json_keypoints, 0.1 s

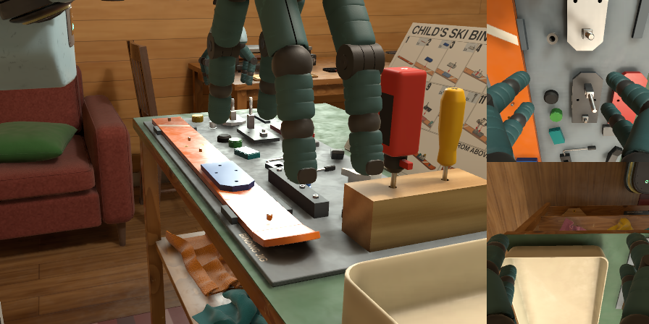R 216 -671 1067, 0 0 -100, 0 100 0, 112, tips 19 -66 131, 19 66 131, -19 66 131, -19 -66 131. L 474 217 953, 0 -1 -100, 100 -1 0, 74, tips 19 45 131, 19 -45 131, -19 -45 131, -19 45 131. Base. Camera 89 -955 1140, 32 90 -30, 94 -34 0
{"right": {"points": [215.4, -671.2, 1186.8, 215.7, -736.8, 1066.6, 215.7, -605.1, 1066.9], "thumb": [18.6, -65.9, 131.1], "index": [18.6, 65.7, 131.2], "middle": [-18.6, 65.7, 131.2], "ring": [-18.6, -65.7, 131.2]}, "left": {"points": [474.8, 218.6, 1073.3, 521.4, 216.9, 953.1, 427.3, 217.6, 953.5], "thumb": [18.6, 45.2, 131.0], "index": [18.6, -45.1, 131.2], "middle": [-18.6, -45.1, 131.2], "ring": [-18.6, 44.8, 131.1]}, "base": [0.0, 0.0, 0.000]}

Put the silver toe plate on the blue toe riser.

{"right": {"points": [215.6, -671.1, 1186.9, 215.9, -736.7, 1066.8, 215.8, -605.0, 1067.0]}, "left": {"points": [496.7, 289.0, 1066.3, 543.5, 288.2, 946.1, 449.3, 288.8, 946.4], "thumb": [18.6, 45.4, 131.0], "index": [18.6, -45.5, 131.2], "middle": [-18.6, -45.4, 131.2], "ring": [-18.6, 45.2, 131.1]}, "base": [0.0, 0.1, 0.000]}
